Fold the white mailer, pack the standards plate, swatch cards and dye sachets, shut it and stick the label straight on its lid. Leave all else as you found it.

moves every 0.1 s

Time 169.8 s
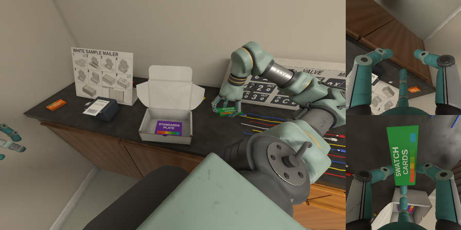C546 R557595349501600501457501410047t500470646i530517646m474515646e616558318 L370585295510598517440520422050t500533646i529484647m472483646e368539217 E459546

R441485476499505500500
R437486484499505500500
R436487487500505501500
R437488489500505501500
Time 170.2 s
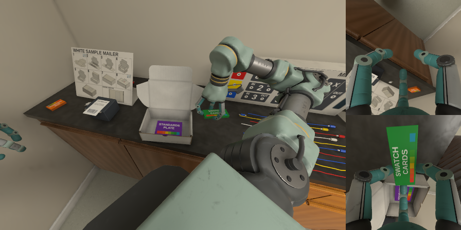C546 R539591343501600501452501412047t500470646i530517646m474515646e603551335 L370585295510598517440520422050t500533646i529484647m472483646e369539216 E459546

R437491491500505501500e444470545
R436494494499505501500
R435497498500505501500
R434499501500504501500
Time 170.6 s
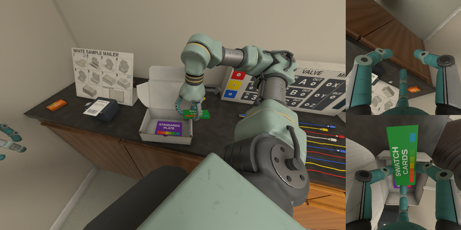C546 R514589340501600500446501416047t500470646i530517646m474515645e582542350 L370586295510598517440520422050t500533646i529484647m472483646e369539216 E459546

R434501504500504501500
R438506504500503501500
R445515502500503501500t501513495m512493496
R464529501
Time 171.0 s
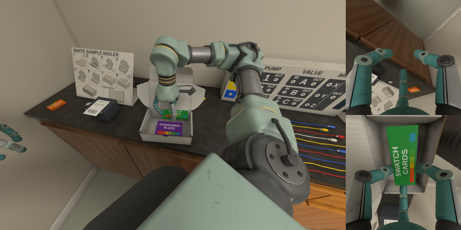C546 R492591342501600500443501418047t500470646i530517646m474515645e560540358 L370586295510598517440520422050t500533646i529484647m472483646e369539216 E459546

R482541501
R496546501e494522503
R501543500
R502535499
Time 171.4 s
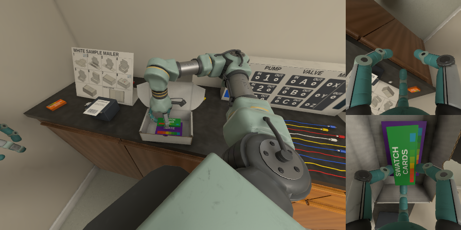C546 R487606342501600500442501418047t500470646i530517646m474515646e555546360 L370585295510598517440520422050t500533646i529484647m472483646e369539216 E459546

R501527499
R500516499
Rt501510496i487491495m508495497
Rt500504499i495497499m503498499
